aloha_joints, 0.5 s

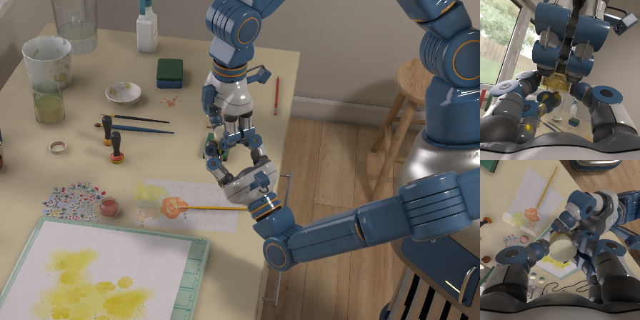R joints 23 23 14 99 -31 58 -80, 469 -319 274, 3 -1 -100, 7 100 -1, 26, tips 0 -24 115, 16 23 117, -15 26 118. L joints -12 99 22 63 100 82 -60, 464 -312 238, 7 -80 60, -95 13 27, 19, tips 0 22 115, 15 -30 119, -15 -9 111. Torso joints 179. Camera 1175 610 1142, -49 -61 -63, -80 60 5
[-0.218, 1.726, 0.390, 1.107, 1.752, 1.429, -1.044, 0.16, 0.000, 0.022, 0.115, 0.015, -0.030, 0.119, -0.015, -0.009, 0.111, 0.396, 0.394, 0.251, 1.720, -0.536, 1.011, -1.391, 0.22, 0.000, -0.024, 0.115, 0.016, 0.023, 0.117, -0.015, 0.026, 0.118, 0.179]

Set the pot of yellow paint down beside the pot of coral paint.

[-0.215, 1.726, 0.393, 1.119, 1.759, 1.427, -1.062, 0.03, 0.000, 0.009, 0.108, 0.013, -0.002, 0.102, -0.015, -0.009, 0.111, 0.392, 0.392, 0.244, 1.719, -0.533, 1.012, -1.355, 0.09, 0.001, -0.006, 0.105, -0.002, 0.009, 0.108, -0.008, 0.006, 0.106, 0.179]
